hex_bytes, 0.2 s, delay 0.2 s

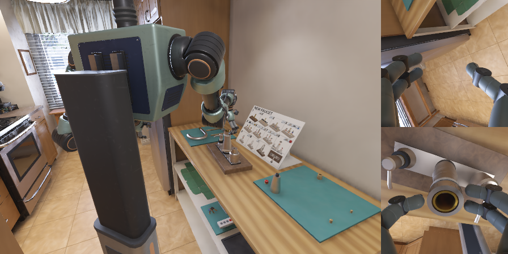R 206 461 1041, 0 100 0, 56 0 -83, 50, tips 0 -34 131, 12 33 132, -12 33 132. L -314 463 1125, 17 72 68, -22 70 -68, 60, tips 0 39 145, 12 -38 147, -12 -38 146. Base. Camera 1498, -2 37 93, 100 5 0

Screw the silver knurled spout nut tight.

80780D8007FE7FB2DA9A78008008008008008008008008008067FE80080080080085E800800800800800800800800800800800800
